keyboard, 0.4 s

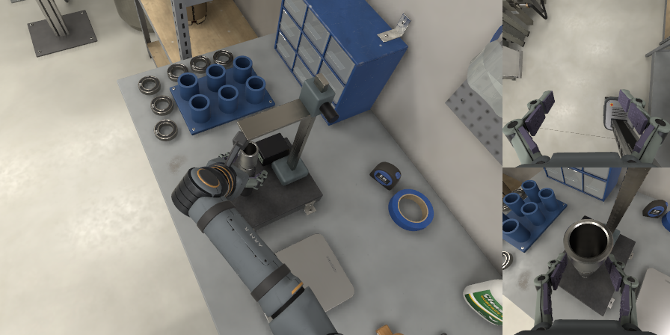R 34 670 351, 39 71 59, 83 0 -55, 68. L -743 372 -84, -31 90 30, 85 13 51, 106. Camera 839, 6 88 46, 100 -6 0

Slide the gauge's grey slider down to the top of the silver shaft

R> a14 r60 s33 k6 q6 l9
